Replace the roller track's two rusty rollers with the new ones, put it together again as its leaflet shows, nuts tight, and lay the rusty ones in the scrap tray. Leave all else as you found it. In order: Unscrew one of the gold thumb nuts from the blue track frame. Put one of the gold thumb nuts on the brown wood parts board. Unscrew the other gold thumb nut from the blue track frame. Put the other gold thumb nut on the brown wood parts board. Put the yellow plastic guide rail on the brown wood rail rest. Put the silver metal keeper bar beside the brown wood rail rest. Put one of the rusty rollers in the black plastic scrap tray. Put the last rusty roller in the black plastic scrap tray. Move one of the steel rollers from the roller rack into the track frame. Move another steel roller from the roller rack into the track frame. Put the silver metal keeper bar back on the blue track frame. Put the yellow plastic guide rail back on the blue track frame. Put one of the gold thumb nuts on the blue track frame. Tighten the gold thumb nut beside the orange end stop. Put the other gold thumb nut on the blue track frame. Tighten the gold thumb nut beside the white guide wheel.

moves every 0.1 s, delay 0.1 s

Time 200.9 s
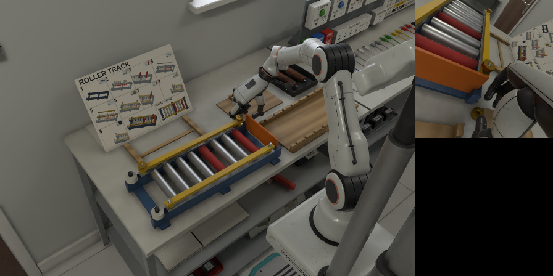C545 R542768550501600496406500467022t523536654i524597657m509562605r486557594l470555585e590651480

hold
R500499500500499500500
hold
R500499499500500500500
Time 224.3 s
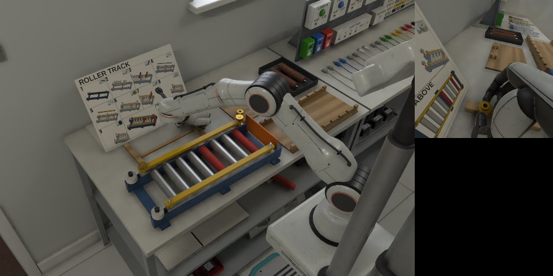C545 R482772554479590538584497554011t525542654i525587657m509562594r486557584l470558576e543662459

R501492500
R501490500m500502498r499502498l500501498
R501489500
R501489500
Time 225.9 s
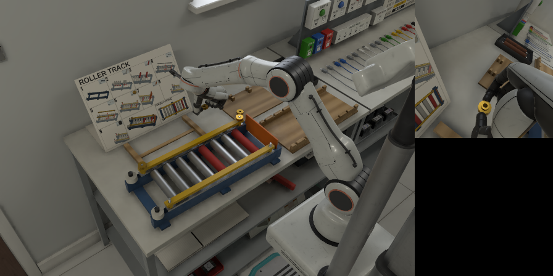C545 R501759560487599507566503575012t525542654i525587657m509565589r486561580l469559572e559651463

R540494517488481485500
R540496517490480484500
R539500518493479484500
R539502519494478483500
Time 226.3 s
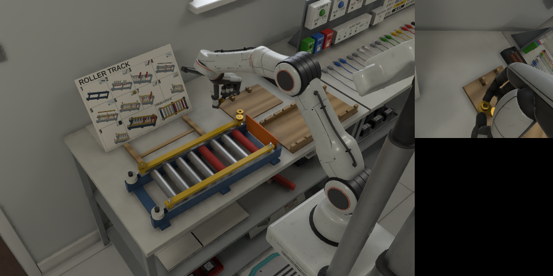C545 R519757567510599488543507590012t525542654i525587657m509565589r486561580l469559572e564651468

R540503518496478483500
R541503518497478482500
R540503516499478480500
R537506516502478479500
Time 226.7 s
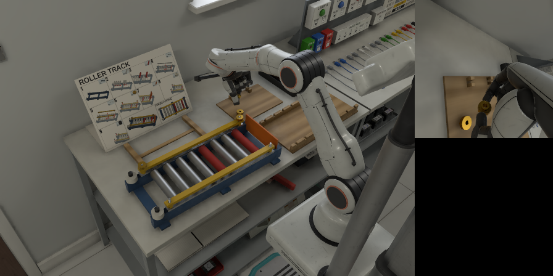C545 R538758575539591488513508599012t525542654i525587657m509565589r486561580l469559572e567652472

R531511514505479476500
R525516513507481474500
R515518510509484475500
R509516506510487478500
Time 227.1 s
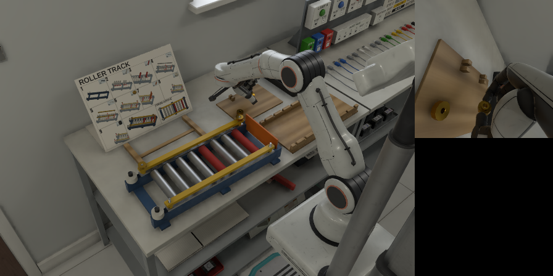C545 R554762583568572508484504599012t525542654i525587657m509565589r486561580l469559572e567654474

R504511503509491484500
R502507502506494490500
R501503501503497495500
hold
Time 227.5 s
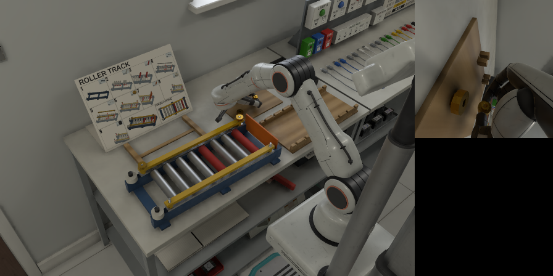C545 R557766587581552525471499596012t525542654i525587657m509565589r486561580l469559572e563659476

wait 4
R500499499
hold
hold
hold
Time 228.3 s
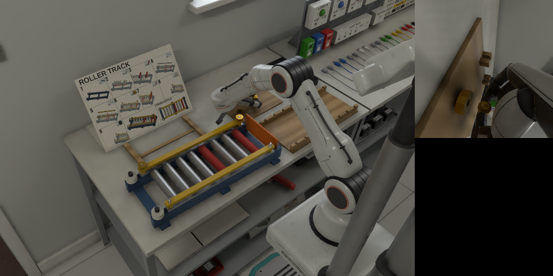C545 R557766587582551527470499595012t525542654i525587657m509565589r486561580l469559572e562660476

R500502500501500499500
R500506501501500498500
R501506500
R501504500
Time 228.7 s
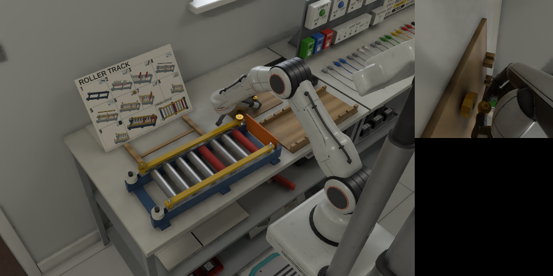C545 R557768587583549527470498595012t525542654i525587657m509565589r486561580l469559572e561662477

R501503499
R501502500
hold
hold
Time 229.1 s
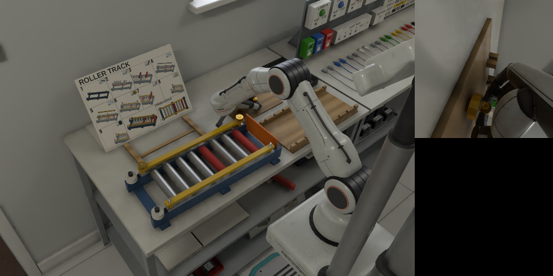C545 R557769587583549527470498595012t525542654i525587657m509565589r486561580l469559572e561663478

R500499499
hold
Ri500497499
Rt500501500i500499500
Rt500499500i500501500
Rt500498500
Rt500498500i500502500
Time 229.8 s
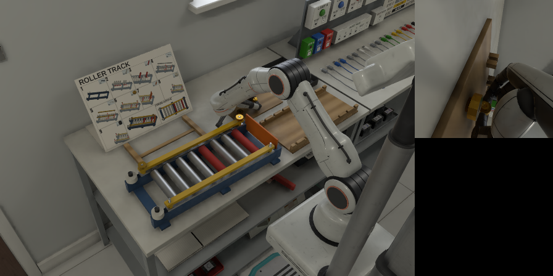C545 R557769587583549527470498595013t525542655i525588657m509565589r486561580l469559572e561663478

Rt500498500i500502500
Rt499495500i499507500m500499503r500499502l500499502
Rt499495500i499507499m500499508
Rt499498500m500499508r500497508l501497507
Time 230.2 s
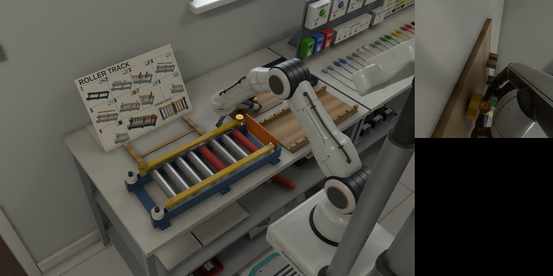C545 R557769587583549527470498595018t525539655i525591657m509564589r486561580l469559573e561663478

Rm500500509r500498506l501498505
Rm500499508l502497505
Rt500501500m500499507r500500503l501498504
hold
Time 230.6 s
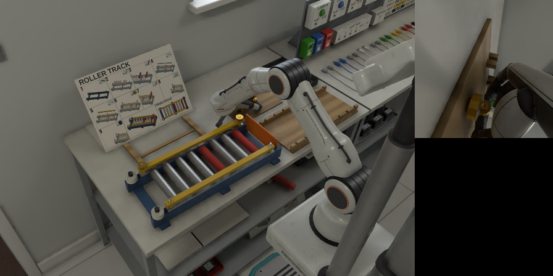C545 R557769587583549527470498595022t524536655i524596656m509563601r486558587l470556579e561663478

Rr500500503l500500503
Rm500500501r500500503
Rr500500503l500501502
R501496500498499504500r500500503
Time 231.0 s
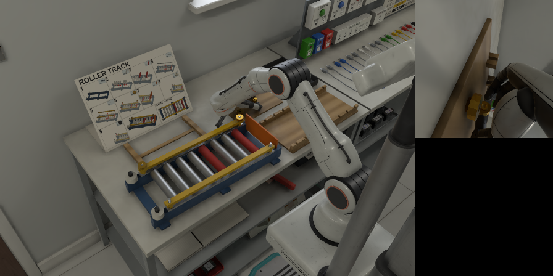C545 R557769587583549527470498595021t524537655i524597656m509562605r486558591l470555583e561663478

R502492500494500508500r500499502
R503487500489501514500
R503485500485501519500
R503485500485501522500
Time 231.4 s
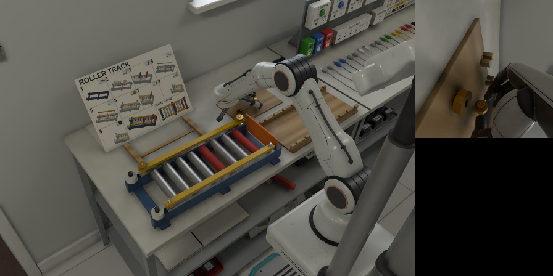C545 R557768587577560522470504595021t524537655i524597656m509562605r486557594l470555584e565657476

R502488501487502523500
R502492501488503523500
R502495501489504522500
R502496501490504520500
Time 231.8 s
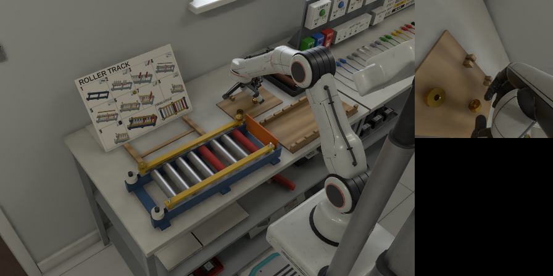C545 R557765586555583506469514594021t524537655i524597656m509562605r486557594l470555584e576650474

R502497500491503519500
R502498500492504520500
R502499500493504521500
R503501500495504521500
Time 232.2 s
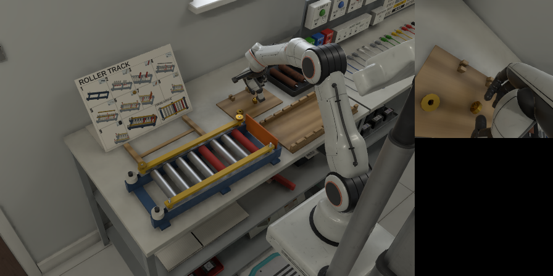C545 R556764586530595492470518594021t524537655i524597656m509562605r486557594l470555584e583648475

R503502499497504520500
R503504498499504519500
R503505499501504517500
R503505499502503515500
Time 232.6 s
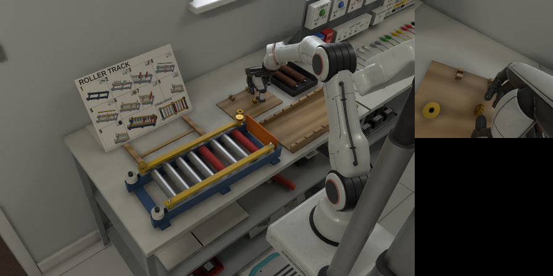C545 R555765586501599486470514594021t524537655i524597656m509562605r486557594l470555584e590647476

R503504499502503514500
R503504499502502514500
R502505498502502513500
R502506498502502512500
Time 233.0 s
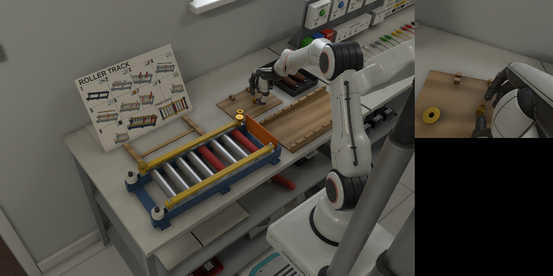C545 R555767586480597490471505596021t524537655i524597656m509562605r486557594l470555584e595647477

R502505499502501511500
R501503499501500509500
R500502499501501506500
R500501498500501503500
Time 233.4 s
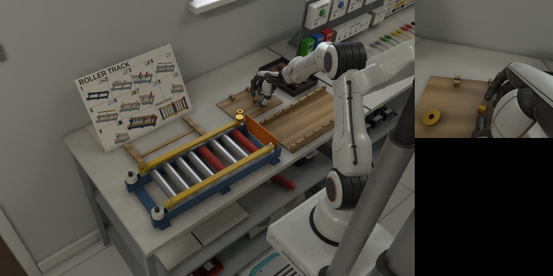C545 R555769586466594492472498596021t524537655i524597656m509562605r486557594l470555584e598648479

R500500498
hold
hold
R500500498500505500500
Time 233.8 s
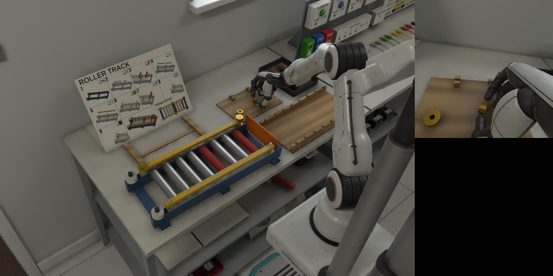C545 R554770586463593493473497596021t524537655i524597656m509562605r486557594l470555584e598648479

R501502497500509500500
R501503497501506500500
R500504498
R500503498500500500500
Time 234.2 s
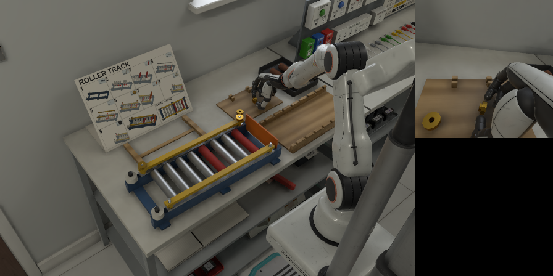C545 R555771586463593496481497598021t524537655i524597656m509562605r486557594l470555584e598647478

hold
R501500499
hold
hold
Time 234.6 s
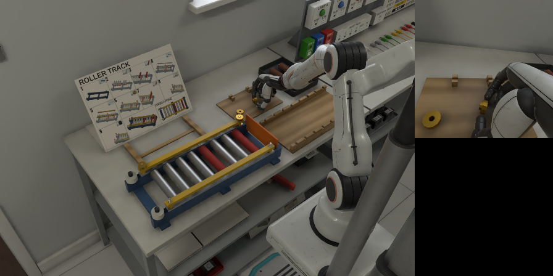C545 R555772585463593496481497598021t524537655i524597656m509562605r486557594l470555584e597648478

hold
R499498499500498500500
R498498499500495500500
R498499499
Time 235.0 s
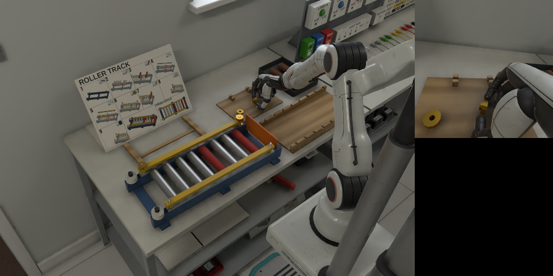C545 R554772585463593495479497598021t524537655i524597656m509562605r486557594l470555584e597648478

hold
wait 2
Rt500505500i500495500
hold
Ri500495500
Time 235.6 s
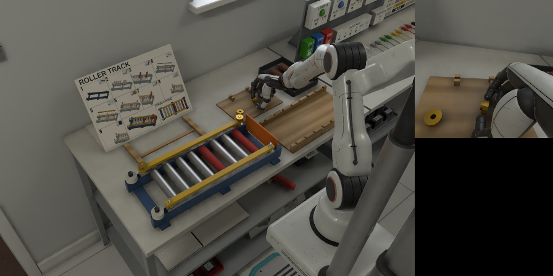C545 R554772585463593494477497597020t524538655i524596656m509562605r486557594l470555584e598648479

Ri500495500
Rt500501500i500495500
Rt500502500i501495500
Rt500498500i500499500
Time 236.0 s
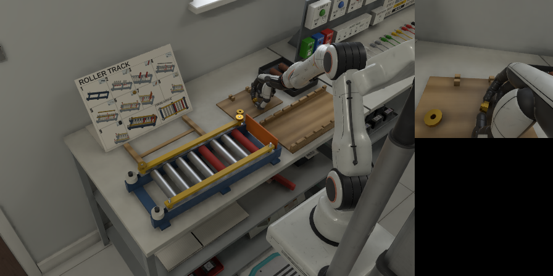C545 R554772585463593494477497597012t524542655i525590657m509562605r486557594l470555584e598648479

Rt500501499i500498499m500500499r500500499
Rt501503498i501496498m500500495r500500496l501501497
Rt501505498i501495497l501501496
Rt501506498i501494498m500500495r500500496
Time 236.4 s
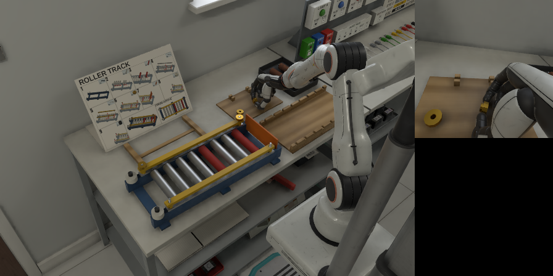C545 R554772585463593494477497597012t524542654i525588657m509562604r486557593l470556583e598648479

Rm500500496r500500496l501501496
Rm500500496r500500496
Rm500500496r500501496l500501497
Rm500500496r500501496l500501497
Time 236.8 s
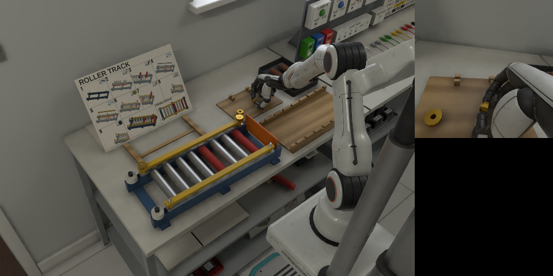C545 R554772585463593494477497597011t525543654i525587657m509562597r486557587l470557578e598648479

R500498499500500499500m500500496r499501496l500501497
R500496499499499497500m500500496r499501496l500501497
R499494499499499494500
R499492499498499492500m500501497r500502498l500501498
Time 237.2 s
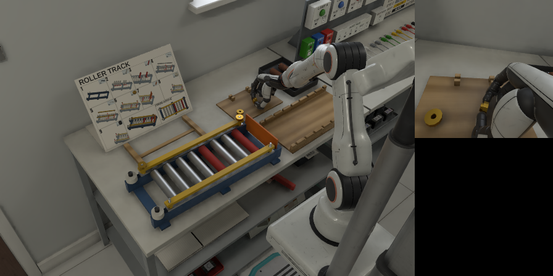C545 R554771585465593493477498597010t525543654i525587657m509562592r486558582l470558574e597648479

R499492499498499490500
R500492500498498489500
R500494499498498488500t500505499m500501499r499502499
R500494500499499487500
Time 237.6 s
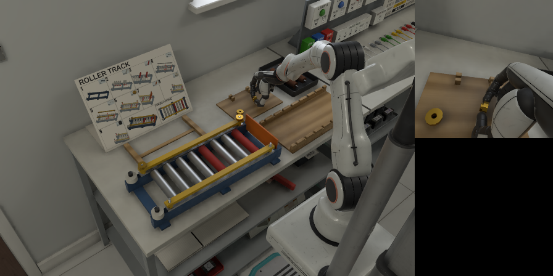C545 R554769585477597490475504597011t525543654i525587657m509563589r486560580l469559573e595647477

R498496499500498487500
R499496499501498487500
R499498498501498485500
R498498498501497484500
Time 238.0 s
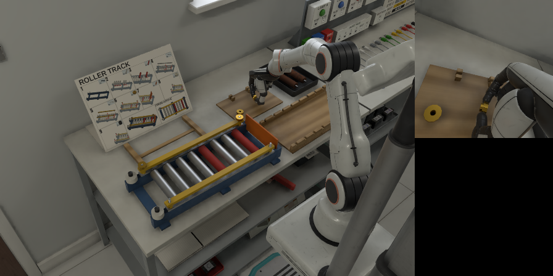C545 R555768585496599489474510596011t524543655i525587657m509564589r485561580l469559572e591646475

R497498499501497483500
R498498499502497481500
R497498498504497480500
R498500497506497480500
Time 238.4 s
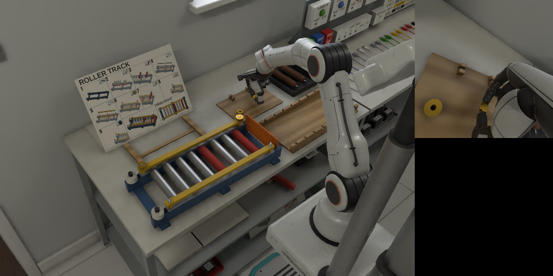C545 R555767585521597491474514595011t524543655i525587657m509564589r485561580l469559572e585647475

R498500498508497480500
R498501498509497481500
R498502497510497480500
R499503497512497478500
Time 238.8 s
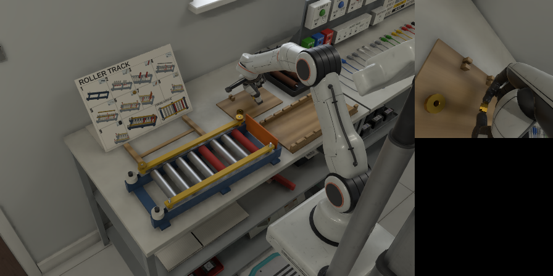C545 R556766585547588502474511596011t524543655i525587657m509564589r485561580l469559572e577649474

R498504498513498477500
R498506498513499476500
R499508498511499479500
R500508498508499486500
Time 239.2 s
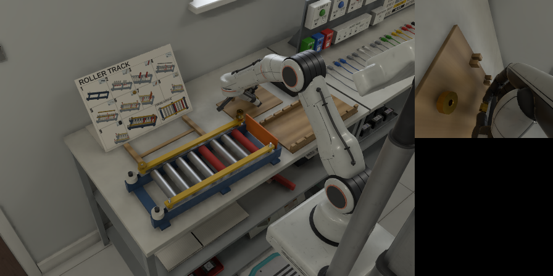C545 R557767586571568518474502596011t524543655i525587657m509564589r485561580l469559572e567655475

R501507498504500493500
R501506498501500497500
R501504499
hold
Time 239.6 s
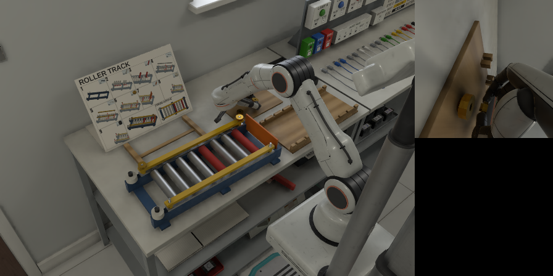C545 R557769586579557523473498596011t524543655i525587657m509564589r485561580l469559572e562660477

hold
hold
R504494496499504501500
R507490493499509502500
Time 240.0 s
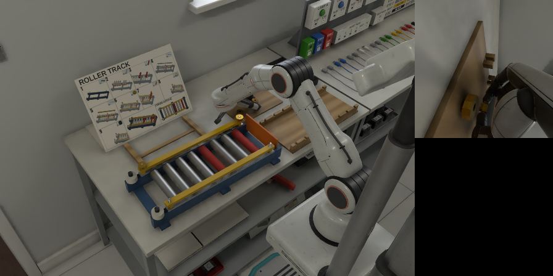C545 R557770586580556523473499596011t524543655i525587657m509564589r485561580l469559572e562660477

R513490488499516503500
R518495482500521502500
R519500480501522500500
R515505482501520499500
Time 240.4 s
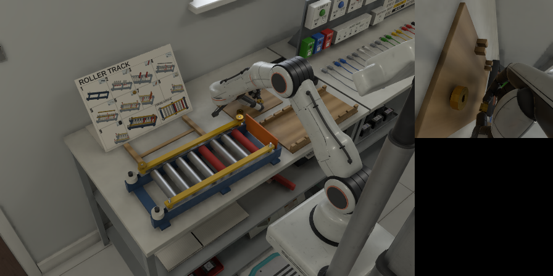C545 R563767579580559503498498600011t524543655i525587657m509564589r485561580l469559572e562661477

R508506489501513498500
R503506496501506497500
R501505499
R500504499
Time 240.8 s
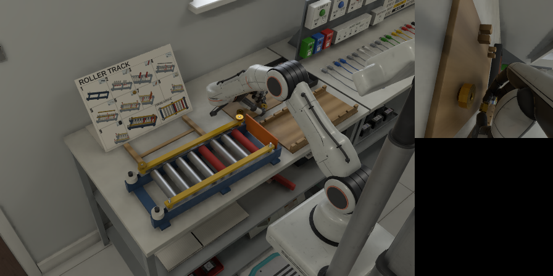C545 R566769574581558491514496599011t524543655i525587657m509564589r485561580l469559572e560666480

hold
hold
hold
Rt500503499i500497499
Rt501500500i500499500
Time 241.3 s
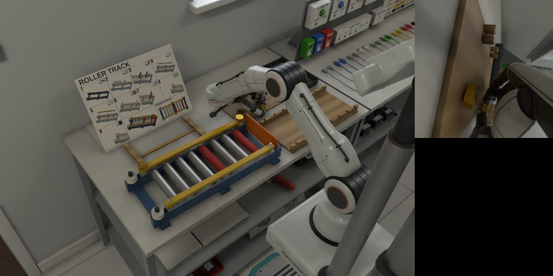C545 R566770574582557491514496599011t524543655i525587657m509564589r485561580l469559572e559667480

Rt500499500i500501500
Rt500498500i500502500
Rt500498500i500502500
Rt500497500i500503500
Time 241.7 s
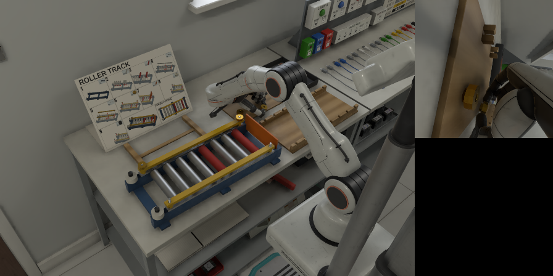C545 R566770574582557491514496599014t525541655i525589657m509564589r485561580l469559572e559667480

Rt499495500i499507500m500498506r500499502l501498503
Rt499497500i499506499m500497510r500497509l501496505
Rm500497511r500499507l501497508
Rm500500509r500499504
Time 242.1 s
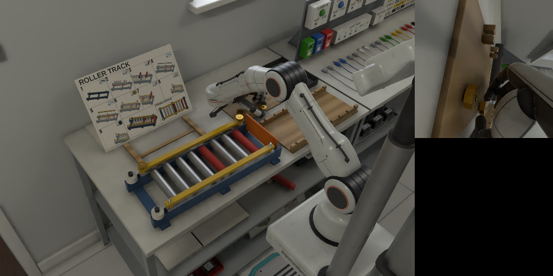C545 R566770574582557491514496599020t524537655i524596656m509561596r486558585l469556577e559667480

Rm500501506r500500503l501500505
Rm500501504r500500503
Rr500500503l500500503
Rr500500503l500500502
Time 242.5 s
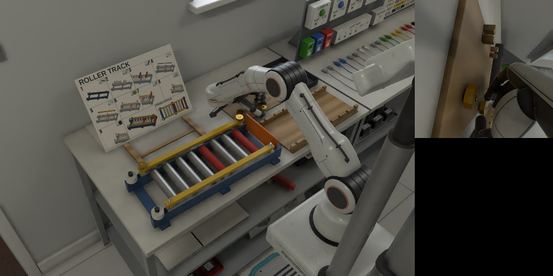C545 R566770574582557491514496599021t524537655i524596656m509562604r486559590l470556583e559667480

hold
Rm500500501r500499502
hold
R501495499500500501500r500499501
R502488499500500503500
